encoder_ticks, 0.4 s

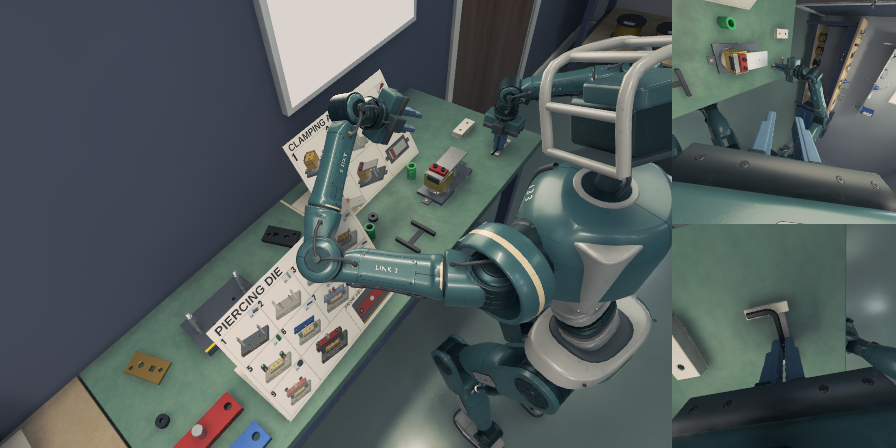R joints 89 58 -104 94 -92 76 -68, 475 -323 841, -1 -1 -100, -97 -26 1, 6. L joints 90 48 -58 100 -54 74 -121, 437 80 1178, 0 -82 -58, 0 -58 82, 24. Torso joints 358. Base. Camera -170 618 1814, 57 -28 -77, -56 -82 -12
3063,2703,863,3121,1005,2910,1277,6,3067,2589,1386,3191,1428,2893,668,24,358,0,0,2048

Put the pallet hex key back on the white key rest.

3063,2703,863,3121,1005,2911,1277,20,3067,2589,1386,3191,1428,2893,668,24,358,0,0,2048
